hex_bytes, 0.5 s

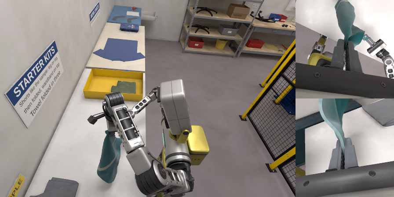R -79 1004 619, -25 29 -92, -97 -1 25, 3. L -98 641 433, -9 100 0, -28 -3 96, 6. Base. Camera 2010, 7 68 73, 99 -11 0

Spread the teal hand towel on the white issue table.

8247F24C98B45F37D2FFE73875891B83C78552AEF4800800800
